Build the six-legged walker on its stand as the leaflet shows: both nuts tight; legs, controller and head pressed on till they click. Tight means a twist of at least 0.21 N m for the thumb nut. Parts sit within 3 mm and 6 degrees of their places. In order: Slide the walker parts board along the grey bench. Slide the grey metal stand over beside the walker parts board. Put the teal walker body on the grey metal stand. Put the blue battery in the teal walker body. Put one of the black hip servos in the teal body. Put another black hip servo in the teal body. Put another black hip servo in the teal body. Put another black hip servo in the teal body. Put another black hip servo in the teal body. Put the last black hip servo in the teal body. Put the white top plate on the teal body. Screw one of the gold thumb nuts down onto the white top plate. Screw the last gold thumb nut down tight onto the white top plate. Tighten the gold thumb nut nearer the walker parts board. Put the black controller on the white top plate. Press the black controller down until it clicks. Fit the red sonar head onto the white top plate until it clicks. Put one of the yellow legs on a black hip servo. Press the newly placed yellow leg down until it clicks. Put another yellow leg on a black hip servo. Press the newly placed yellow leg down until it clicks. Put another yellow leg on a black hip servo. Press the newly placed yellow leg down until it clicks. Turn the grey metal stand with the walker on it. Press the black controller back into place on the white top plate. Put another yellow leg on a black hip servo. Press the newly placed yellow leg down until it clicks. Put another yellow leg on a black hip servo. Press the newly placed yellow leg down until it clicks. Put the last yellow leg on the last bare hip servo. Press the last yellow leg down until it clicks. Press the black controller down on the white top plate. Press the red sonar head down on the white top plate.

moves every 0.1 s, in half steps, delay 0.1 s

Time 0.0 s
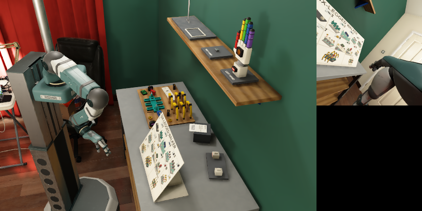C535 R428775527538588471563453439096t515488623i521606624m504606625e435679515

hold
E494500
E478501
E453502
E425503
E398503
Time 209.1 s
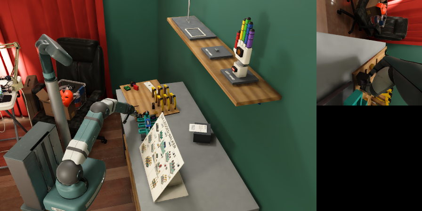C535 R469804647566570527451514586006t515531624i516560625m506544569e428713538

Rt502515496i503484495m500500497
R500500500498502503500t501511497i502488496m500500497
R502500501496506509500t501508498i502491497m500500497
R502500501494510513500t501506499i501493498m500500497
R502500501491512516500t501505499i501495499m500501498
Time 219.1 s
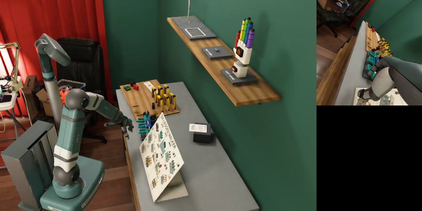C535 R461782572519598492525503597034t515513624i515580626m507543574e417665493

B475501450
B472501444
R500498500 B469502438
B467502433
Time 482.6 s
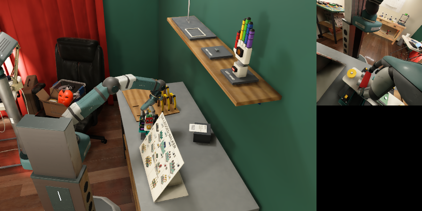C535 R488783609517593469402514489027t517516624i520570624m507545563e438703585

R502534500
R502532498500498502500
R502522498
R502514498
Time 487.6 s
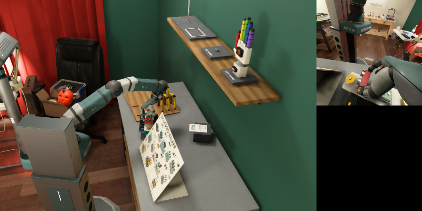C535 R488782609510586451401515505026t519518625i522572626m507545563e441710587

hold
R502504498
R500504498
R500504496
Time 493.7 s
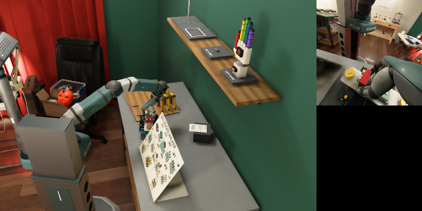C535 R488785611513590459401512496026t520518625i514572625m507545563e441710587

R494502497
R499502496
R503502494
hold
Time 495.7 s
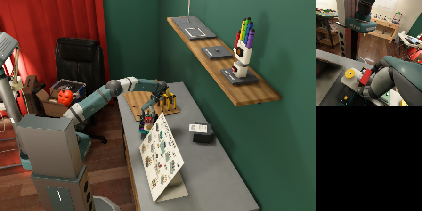C535 R488785611513590459401512496026t520518625i514572625m507545563e441710587

R502504502
R500510502
R500514500
R500514500
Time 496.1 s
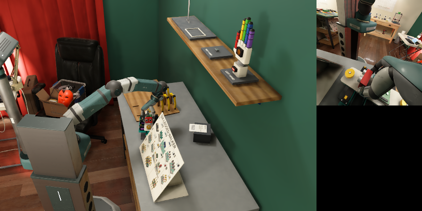C535 R488785611513590459401512496026t519518625i515572625m507545563e441710587

R500514498
R500518498
R500524498
R500526498
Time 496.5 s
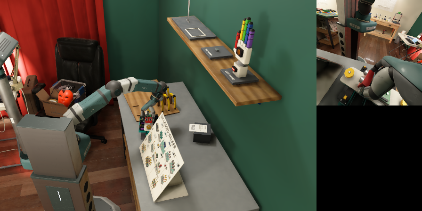C535 R488786611513590459401512496026t518517624i515571625m507545563e441710588

R502526498t501536489i505471490
R502530498
R502530498
hold
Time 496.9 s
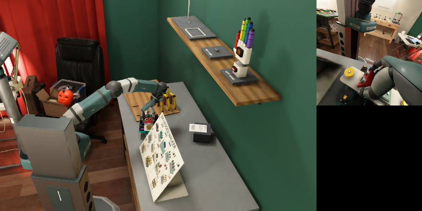C535 R488787611512590459401512496026t518517624i520571624m507545563e441711588

hold
R502518498
R500508498
R500504500
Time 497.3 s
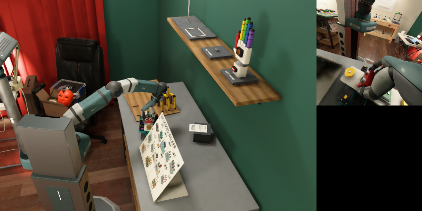C535 R488787611512590459401512496026t518518624i520572625m507545563e441712588

R498502500
R498502502
hold
hold
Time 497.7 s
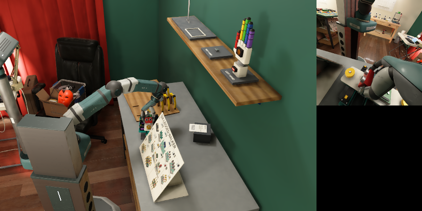C535 R488786611513590459401512496025t517519624i520573625m507545563e441710587

R498496500
R498486500i500467489
R498480500
R498480502
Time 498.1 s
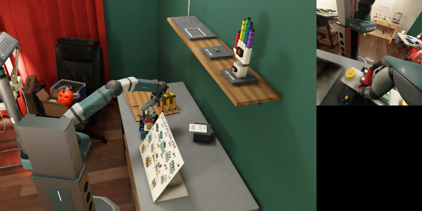C535 R488785610513590459401512496025t515519624i520574626m507545563e441710587

hold
R500496502
hold
hold
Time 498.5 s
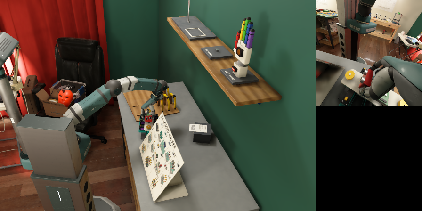C535 R488783611513590459401512496025t515519624i519574626m507545563e440709587

hold
R501504494498502500500
R503508488498506498500t506533490i501466488
R503512488
R503512492500504500500
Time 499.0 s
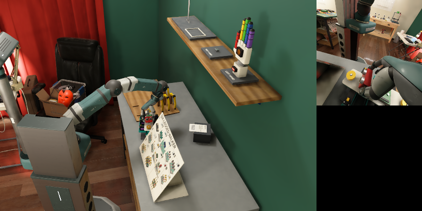C535 R489784609512590458401513498024t514520624i530572626m507545563e440708586

R502510496t510533489i486469487
R504504497t515533489i484469487
R502502496
R499500496t518533489i486467485
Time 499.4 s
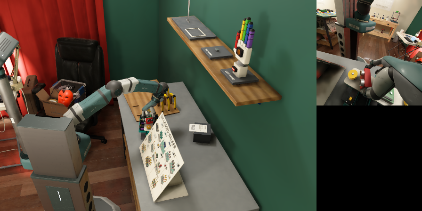C535 R489785608512590458401513499023t511520624i526572626m507545563e441709586

R494502499t512534489i500467488
R494504501t502535489i503469489
R496500503500500500500t497535489
R498498504
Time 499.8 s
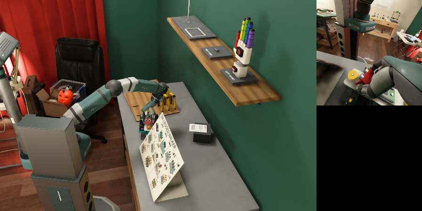C535 R488786608512590458401513499024t527519624i515572625m507545563e441708586

R499500506t494533490
R503500506500500500500
R505500505t493533490
R506502503t492533490i506469489
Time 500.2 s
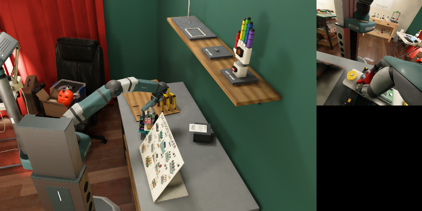C535 R488785609512590457401513499024t527519624i514572625m507545563e441709586

R506504499
R504504497t493533490
R501504494
hold
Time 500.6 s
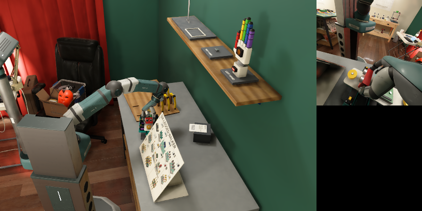C535 R489785609512590458401513499025t515519624i520573626m507545563e441710586

R497504496t506534490i500467488
R494504497
R496504501
R498502504t509533489
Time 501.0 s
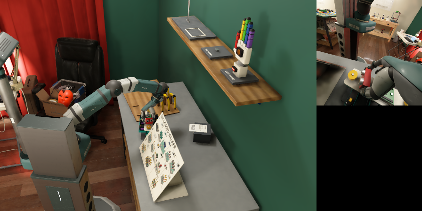C535 R489785608512590458401513499024t512520624i527572626m507545563e441708586

hold
R500502502t510534489i492467487
R502502502
R504502500t511534489
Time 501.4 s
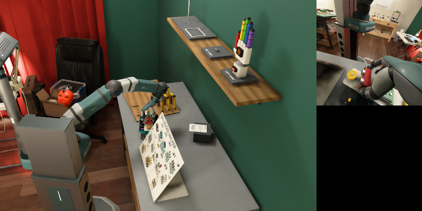C535 R488785609512590458401513499024t514520624i528572626m507545563e441709586

hold
R502502498
R500502496t510534489i493466486
hold
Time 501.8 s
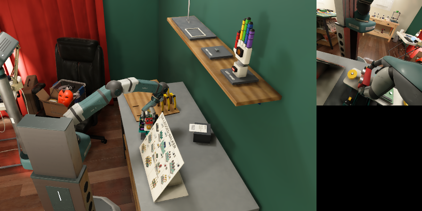C535 R489786609512590458401513499025t517519624i527572626m507545563e441709586

R500508498i497466487
R500512502t499534489i505469489
R500510504t493533490
R500510504
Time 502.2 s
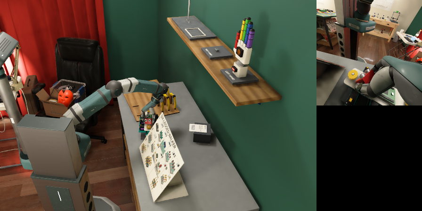C535 R489786608512590458401512499024t530520624i514572625m507545563e441709586

R502516502t490533490
R502522502
R501526504
R501530504
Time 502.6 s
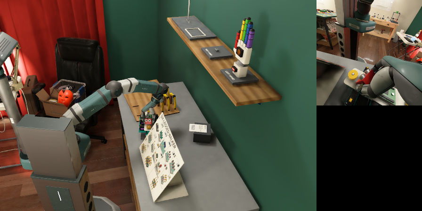C535 R489786608511590458401512499025t526518624i515571624m507545563e442710586

R501532506
hold
R499534508
R499532510
